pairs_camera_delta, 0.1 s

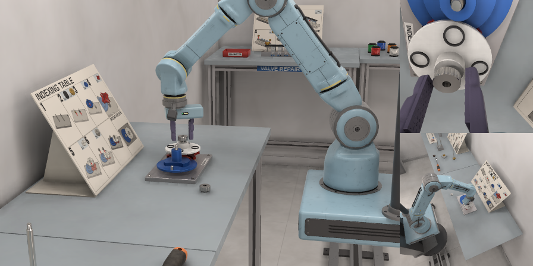R -68 9 1769, 2 96 27, -98 6 -17, 38. Base. Camera 1387, -2 -96 -28

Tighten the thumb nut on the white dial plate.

position x=+4 y=+2 z=-8 rotation rx=-0.6 ry=-26.7 rz=-7.7 | base forward=+0 left=+0 turn_left=+0.0
